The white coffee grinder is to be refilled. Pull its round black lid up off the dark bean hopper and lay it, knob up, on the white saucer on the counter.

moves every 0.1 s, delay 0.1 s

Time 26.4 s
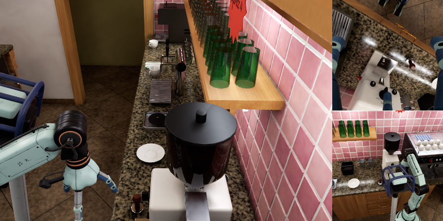C534 R443660379500600500501500600142t500418647i571541647m429541647e371643364

hold
R500498500
R500493500e500493500
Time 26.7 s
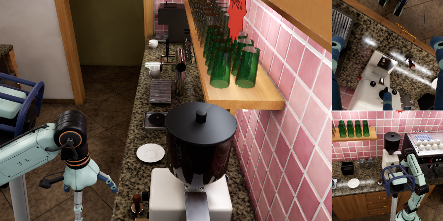C534 R443660379500600500500500600142t500418647i571541647m429541647e371643364

R500486500e499486500
R500480500e499481501
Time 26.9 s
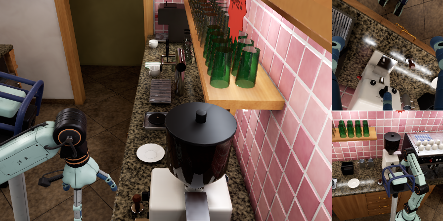C534 R443658379501600500500500600142t500418647i571541647m429541647e371642364

R500475500e502480501
R500474500e503479501
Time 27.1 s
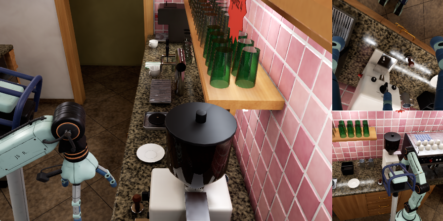C534 R443653379500600500500500600142t500418647i571541647m429541647e371638364

R501476500e501479501
R501476500500500499500e500478501
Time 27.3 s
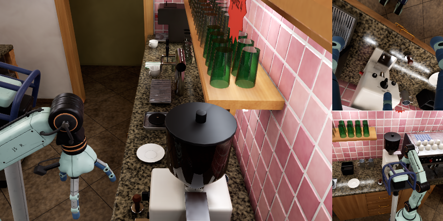C534 R443647379501600500500500600142t500418647i571541647m429541647e372633364

R500477500e499478500
R500479500500500500500e499478500
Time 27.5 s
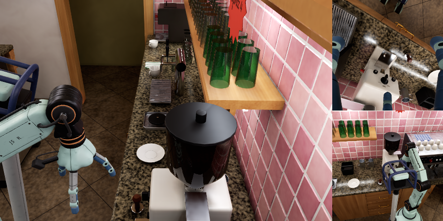C534 R443642379501600500500500600142t500418647i571541647m429541647e372629364

R500479500e499477501
R501479500e499477501
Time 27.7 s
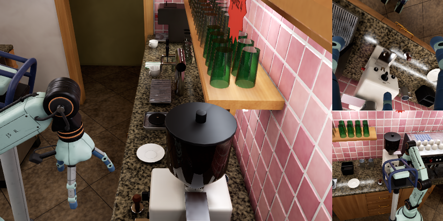C534 R443637379501600500500500600142t500418647i571541647m429541647e372624364

R501479500e499477501
R500479500e498477501
